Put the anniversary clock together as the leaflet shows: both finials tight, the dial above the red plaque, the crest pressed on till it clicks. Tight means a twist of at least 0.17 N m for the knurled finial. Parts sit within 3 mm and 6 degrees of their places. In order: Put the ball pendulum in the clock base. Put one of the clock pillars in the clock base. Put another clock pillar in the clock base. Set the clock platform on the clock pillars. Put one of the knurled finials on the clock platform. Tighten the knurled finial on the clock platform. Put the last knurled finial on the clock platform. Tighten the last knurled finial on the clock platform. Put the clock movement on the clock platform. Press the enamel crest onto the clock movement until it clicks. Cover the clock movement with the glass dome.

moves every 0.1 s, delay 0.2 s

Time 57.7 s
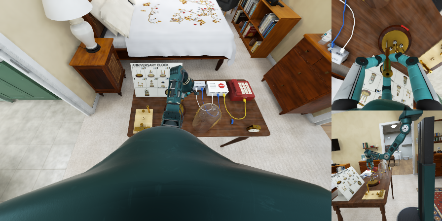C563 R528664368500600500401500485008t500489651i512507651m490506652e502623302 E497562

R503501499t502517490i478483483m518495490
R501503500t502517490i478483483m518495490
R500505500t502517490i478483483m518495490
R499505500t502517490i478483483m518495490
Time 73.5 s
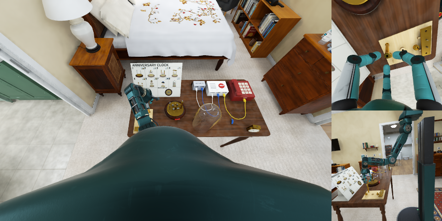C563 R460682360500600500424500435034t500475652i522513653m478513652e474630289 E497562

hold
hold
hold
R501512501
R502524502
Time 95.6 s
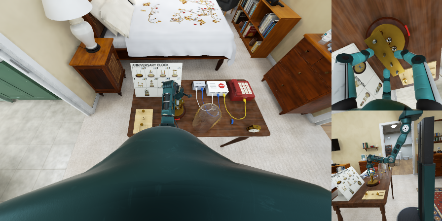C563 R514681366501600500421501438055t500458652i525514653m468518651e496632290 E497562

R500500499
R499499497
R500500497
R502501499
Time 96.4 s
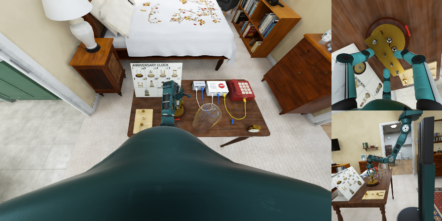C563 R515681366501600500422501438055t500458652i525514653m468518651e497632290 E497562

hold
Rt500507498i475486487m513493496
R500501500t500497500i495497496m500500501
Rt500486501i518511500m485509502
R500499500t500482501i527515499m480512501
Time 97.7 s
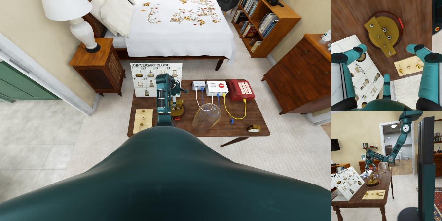C563 R504665364501600501422501437105t500439652i552530652m447530652e493631291 E497562

R452518478
R454521478
R456522477500499500500
R456524475500498500500
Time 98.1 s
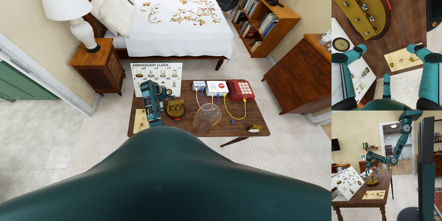C563 R483671355501600500423501436105t500439652i552530652m447530653e486635284 E497562

R457525474
R459527474499499501500
R461530475500499501500
R462533475500498501500
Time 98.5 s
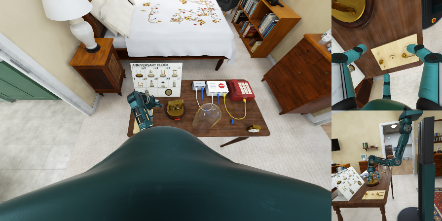C563 R465681345501600501424501435105t500439652i552530652m447530653e481637276 E497562

R466531477
R473527479
R481520485
R488512491
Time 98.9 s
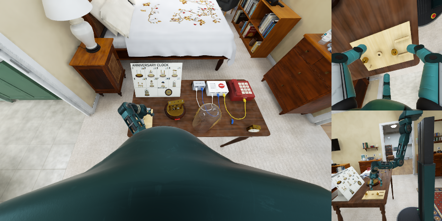C563 R450693335501600500426501433105t500439652i552530652m448530653e477638271 E497562

R493506496500499501500
R497503497
hold
hold
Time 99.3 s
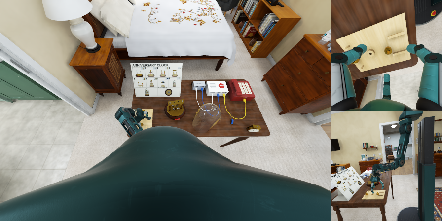C563 R446698331500600501426500433105t500439652i552530652m448530653e475638269 E497562

hold
R499506499t500508500i494497500m505497500
R499513498t500513500i489494500m510494500
R499516498t500513500i489493501m510494500
R500516499t500507500i489494501m510494500
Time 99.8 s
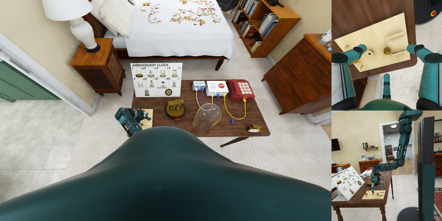C563 R446699331500600500426500433102t500441652i552530652m448530652e475639269 E497562

R499516499t500507500i490494500m510494500
R499516498t500510500i490494500m510494500
R499514499t500512500i489494500m510494500
R500511499t500512500i490494500m511494500
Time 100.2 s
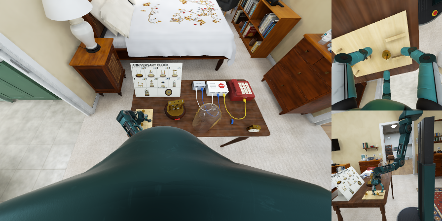C563 R445706330500600500426500433074t500454652i538522653m460523653e475638269 E497562

R500506500t500502500i498499500m502499500
R500504499t500507498i492495497m509495497
Rt500502500i498499500m502499500
Rt500504500i497498500m504498500
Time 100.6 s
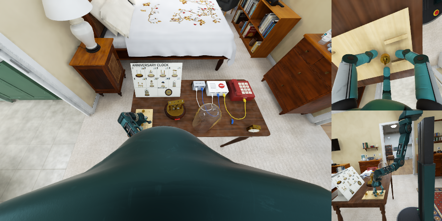C563 R445711330500600500426500433049t500467653i528516653m471516653e474638269 E497562

Rt500500501i501501501m499501501
Rt500508498i490494497m510494497
R500500501t500502500i498499500m502499500
R500500502t500506501i495497501m505497501
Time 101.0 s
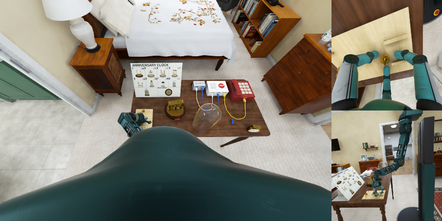C563 R445711330500600500426500433043t500470652i525514652m474515652e474638269 E497562

R501500503499500500500t500509502i493496502m507496502
Rt500511501i491495501m509495501
Rt500504498i495497498m505497498
Rt500506496i491495495m508495495
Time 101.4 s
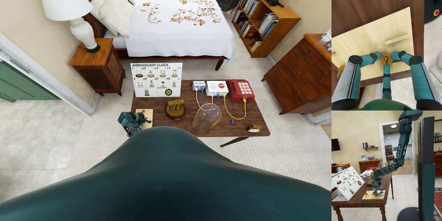C563 R445711331500600500426500433025t500479653i518510653m482511653e474638270 E497562

Rt500510494i487493492m512493492
Rt500510496m511494495
Rm510494495
Ri489493494
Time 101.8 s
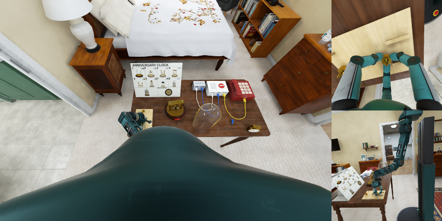C563 R445711330500600499426500433020t500481652i515509652m485509651e474638270 E497562

hold
R500497500
R500487501
R503476502500499500500
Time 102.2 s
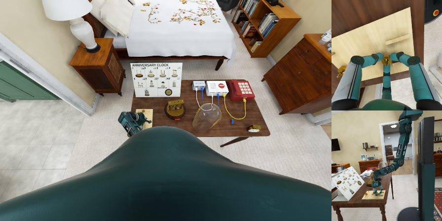C563 R445711330500600499426500433019t500481652i515509652m485509652e474638270 E497562

R515466505500497500500
R528463507500496500500
R537464510500496500500
R542468511500497500500
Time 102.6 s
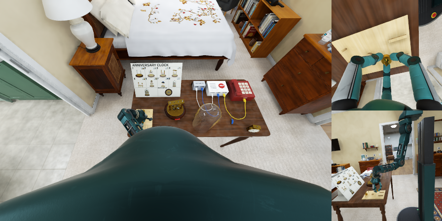C563 R449700332500600500428500431019t500481652i515509652m485509652e477639269 E497562

R545471512500497499500
R546472513500496499500
R547473517500496500500
R548475520500497500500
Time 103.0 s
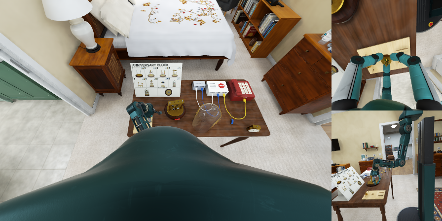C563 R466687336500600500431500427019t500481652i515509652m485509652e483641266 E497562

R547477522500497499500
R545479522500496499500
R546480523500496499500
R548482523500496500500
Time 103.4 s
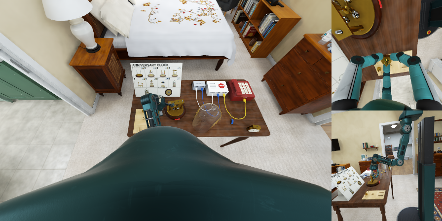C563 R485677344500600499435499424019t500481652i515509652m485509652e488640269 E497562

R549485524501497500500
R549487524501497500500
R548490525500496499500
R546492526500496499500
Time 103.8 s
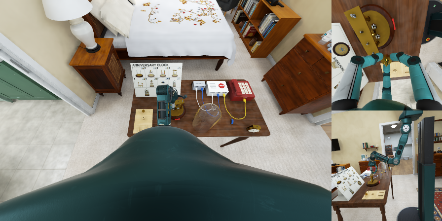C563 R505671354499600500439499421019t500481652i515509652m485509652e493638278 E497562

R541495526501497499500
R533498524501498500500
R522500517
R512500509501499500500
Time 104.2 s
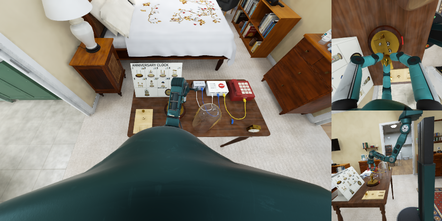C563 R523668364500600499443499418019t500481652i515509652m485509652e501633288 E497562

R505500504
R502500501
R501501501500500499500
hold
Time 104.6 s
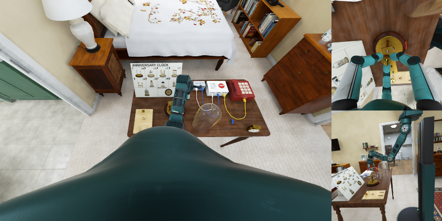C563 R528668368499600500444500417019t500481652i515509652m485509652e504630292 E497562

R500500500
Ri489492494
Ri489492494
Ri489492494m510493495
R500501500i490492494m510493495
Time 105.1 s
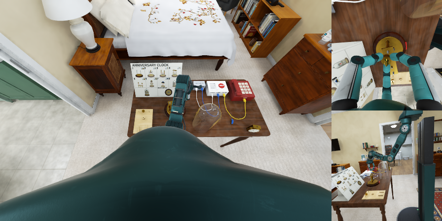C563 R528668368500600500444500417019t500481652i515509652m485509652e504630292 E497562

R499509499i490492494m510493495
R498516497i490492494m510493495
R498516497i490492494m510493495
R499511498i490492494m510493495
R500507499i490492494m510493495
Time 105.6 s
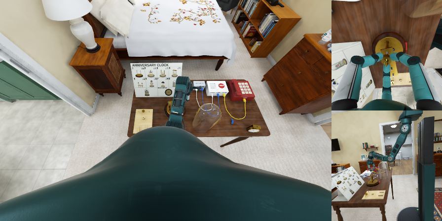C563 R528672368500600499444500417019t500481652i515509652m485509652e504631291 E497562

R500504498i490492495m510493495
Ri490492495m510493495
Ri490492494m510493494
Ri490492494m510493495
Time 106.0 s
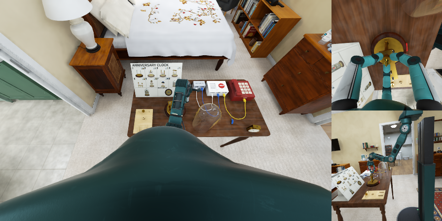C563 R527675367500600500444500417019t500481652i515509652m485509652e504631290 E497562

Ri490492494m509493495
Ri490492494m509493495
Ri490492494m509493495
Ri490492494m509493495
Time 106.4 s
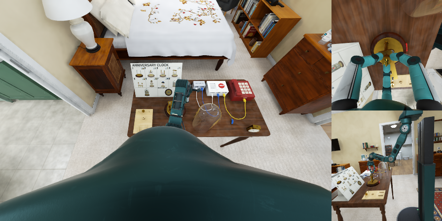C563 R527675367500600500444500417019t500481652i515509652m485509652e504632290 E497562

R500501501i490492494m509493495
Ri490492494m509493495
R499503501i490492494m509493495
R499504500i490492494m509493495
R499506500i490492494m509493495
R500506500i490492494m509493495
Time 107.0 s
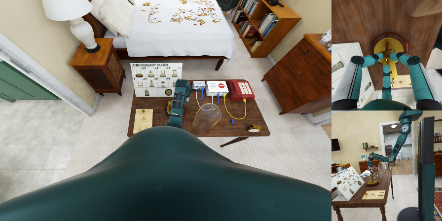C563 R527676368500600500444500417019t500481652i515509652m485509652e503631290 E497562

R500506500i490492494m509493495
R500505500i490492494m509493495
R500500500i490491494m509493495
Ri490491494m509493495
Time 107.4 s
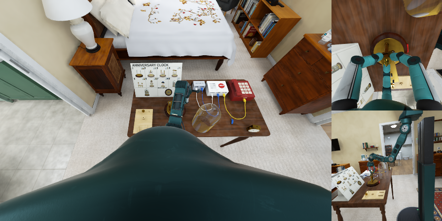C563 R527678368500600500444500417019t500481652i515509652m485509652e503632290 E497562

Ri490491494m509493495
R499500500i490491494m509493495
Ri490491494m509493495
Ri490491494m509493495
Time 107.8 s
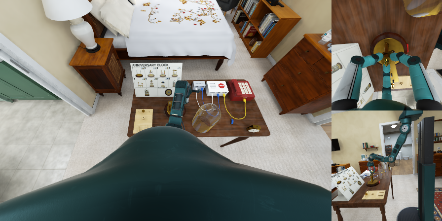C563 R527678367500600500444500417019t500481652i515509652m485509652e503632290 E497562

Ri490491494m509493495
R499500500500512500500t500508496i491491494m508493495
R499500499500531500500i491492495m508493496
R499500499500545500500i491492495m508493496
R499500500500551500500i492492496m508493496
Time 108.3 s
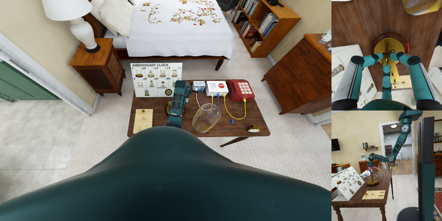C563 R527678367500600500436500423019t500481652i515509652m485509652e503631290 E497562

R499500500499553500500i492492496m508493496
R499499500499554500500i492492496m507493496
R499499500499554499500i492492495m507493496
R499499500499554499500t500508497i492492495m508493496
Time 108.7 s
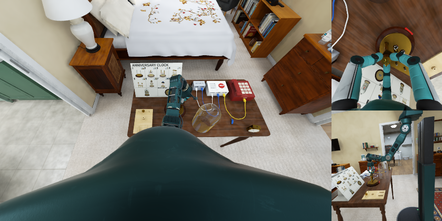C563 R527678368499600500401499484019t500481652i515509652m485509652e501626298 E497562

R499499500499553500500i492492495m508493496
R500499499500553500500i492492496m507493496
R500499499499540500500t500509496i493492495m507493495
R500499498499520500500i493492495m508493495
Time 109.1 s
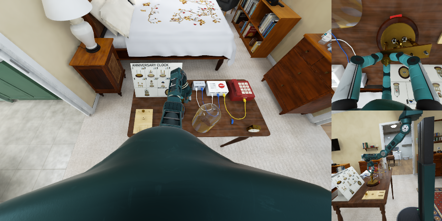C563 R527678368500600500417500556019t500481652i515508652m485509652e503614311 E497562

Ri492492495m508493495
R500499498500501500500i492492495m508493495
Rt500508497i493492496m508493496
R500499499i493493496m508493496
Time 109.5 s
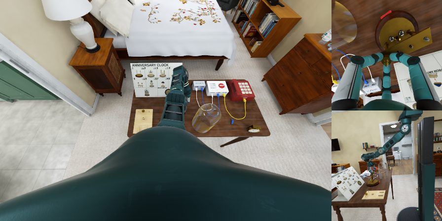C563 R527678367500600500435500576019t500481652i515508652m484509652e505606317 E497562

R500499499500498500500t500503499i497496498m504496498
R501499500500497500500t500499500i500500499m501500500
R502499500500483500500i501500500m499501500
R501499500500464500500t500498500i501501500m498501500
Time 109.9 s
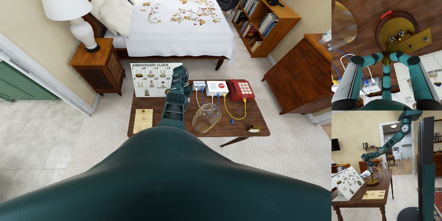C563 R527678367500600500435500576020t500481652i515509652m484509652e505606317 E497562

R500500500501450500500t500498500i501501500m498501500
R500500500501445500500t500498500m498501500
R501500499500444500500
R501500499500444499500
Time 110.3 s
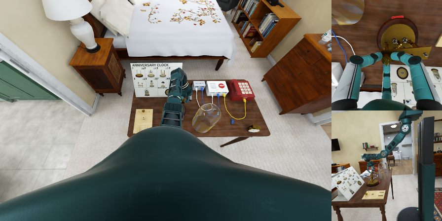C563 R528677368499600500406499533025t500479652i518510652m482510652e503615310 E497562

R500500500501444500500
R500500500501444500500i502501500
R500500499500445500500t500499500m499501500
R501500499500445500500i502501500
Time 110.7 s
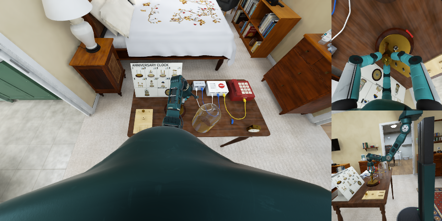C563 R528677368499600500410499456027t500478652i518510652m481511652e502627297 E497562

R501500500501458500500
R501500501502479500500t500499500
hold
R500500500500500500500
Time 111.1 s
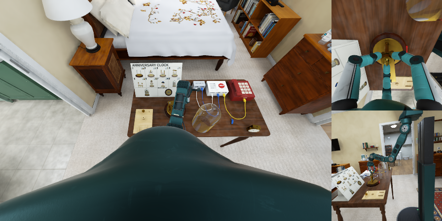C563 R528677368500600500456500410030t500477652i520511652m480512652e504632289 E497562

hold
R500500500500502500500t500505500i496498500m504498500
R500500500500503500500t500509500
R500500499500504500500t500504500i496498500m504498500
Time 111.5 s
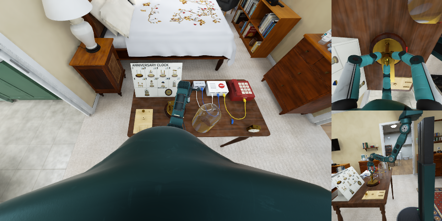C563 R528677368500600500457500410030t500476652i520512652m480512652e505632289 E497562

R500500499499504500500t500504500i496498500m502499500
R500500499499516500500t500502499i498499499m503498499
R499500500499535500500t500506498i494497497m507496497
R499500500500550500500t500507497i493496496m509495496
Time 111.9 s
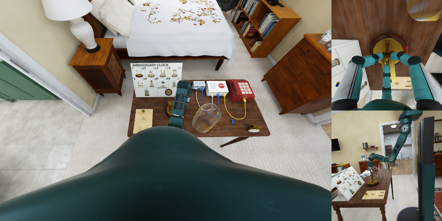C563 R528677368500600500451500413022t500481653i517510653m482510653e504632289 E497562

R499500500500555500500m508495496
R499500500500555500500t500508496i492495496m508495496
R499500500500554500500t500509496m509494495
R499500500499555500500i491494496m510494495
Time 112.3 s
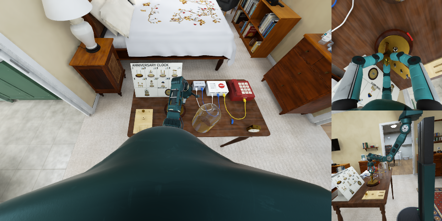C563 R528677368499600500407499463020t500482653i516509652m484509652e502628295 E497562

R499500500499555500500i491494495
R499500500499555500500
R500500501499554500500m509494495
R500499500499541500500
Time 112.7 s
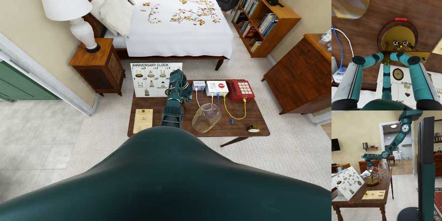C563 R527678368500600501408499538019t500482652i516509652m484509652e502618307 E497562

R500499500500521500500
Rt500507497i493495497m507495496
Rt500506497i495496497m506495497
Ri495496498m505496498
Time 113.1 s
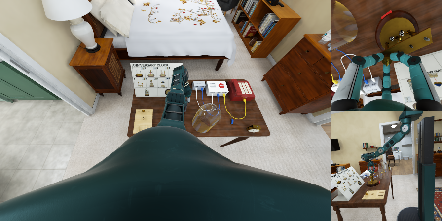C563 R527678367500600500435500576019t500483652i516509652m484509652e505606317 E497562

R500500500500499500500t500503499i497498499m503498499
R500499501500497500500t500500501i499500500m501500500
R500499501500483500500t500499500i501500500m499500500
R500500501500464500500t500499499i501501499m499501499
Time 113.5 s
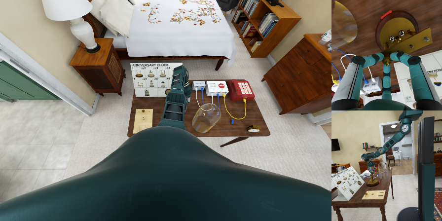C563 R528677367500600500435500576021t500482652i516509652m483510652e506606317 E497562

R500500500500450500500t500498499i502501499m498501499
R499500499500445500500t500498499i502501499m497502499
R500500499501444500500t500497500i502501500m498501500
R500501499501444500500
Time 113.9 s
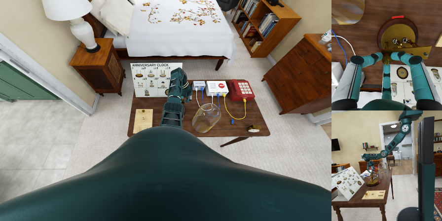C563 R528677368499600500406500533025t500480652i518511652m482510652e503615310 E497562

R501501499500445499500
R500501499500445499500t500499500m499500501
R500500499501445500500
R500500499501445501500
